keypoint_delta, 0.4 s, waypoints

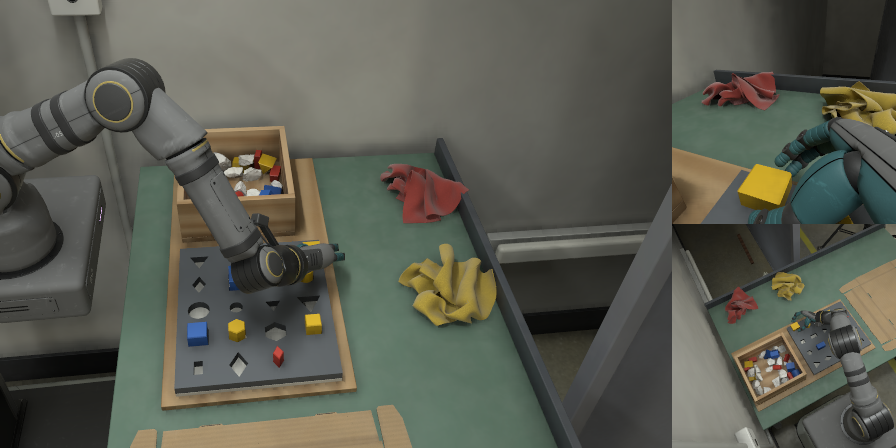R 0 849 851, -10 68 72, 99 0 15, 43, tips 13 11 104, 18 67 105, 3 67 105. Base. Camera 897, 3 67 74, 100 -5 0

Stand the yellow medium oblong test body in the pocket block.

R500500501510499501490499498t500505500i500495500m500495500
